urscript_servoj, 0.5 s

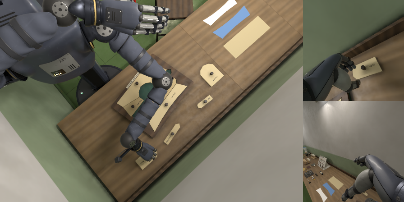R joints 148 -9 -78 85 -84 36 -77, 210 351 699, -25 73 -64, 79 54 30, 96, tips 15 -12 123, 21 106 124, 4 106 125, -13 107 122, -28 104 102. L joints 59 29 -79 89 26 -83 90, 602 145 85, -1 -1 -100, -89 -45 1, 36, tips 15 -21 124, 21 -72 125, 4 -73 125, -13 -73 121, -27 -75 109. Torso joints 790. Camera 524 212 1181, -15 8 -99, 43 91 1
servoj([2.5844, -0.1491, -1.3629, 1.4840, -1.4574, 0.6314, -1.3438]) # right
rq_move(0) # right
set_thumb([0.015, -0.012, 0.123]) # right
set_index([0.021, 0.106, 0.124]) # right
set_middle([0.004, 0.106, 0.125]) # right
set_ring([-0.013, 0.107, 0.122]) # right
set_little([-0.028, 0.104, 0.102]) # right
servoj([1.0266, 0.4994, -1.3791, 1.5479, 0.4587, -1.4496, 1.5625]) # left
rq_move(159) # left
set_thumb([0.015, -0.021, 0.124]) # left
set_index([0.021, -0.072, 0.125]) # left
set_middle([0.004, -0.073, 0.125]) # left
set_ring([-0.013, -0.073, 0.121]) # left
set_little([-0.027, -0.075, 0.109]) # left
set_torso([0.790])

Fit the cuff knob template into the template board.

servoj([2.5847, -0.1501, -1.3625, 1.4830, -1.4574, 0.6315, -1.3438]) # right
servoj([1.0432, 0.2900, -1.3087, 1.2321, 0.4328, -1.6023, 1.7498]) # left
rq_move(156) # left
set_thumb([0.015, -0.020, 0.124]) # left
set_index([0.021, -0.073, 0.125]) # left
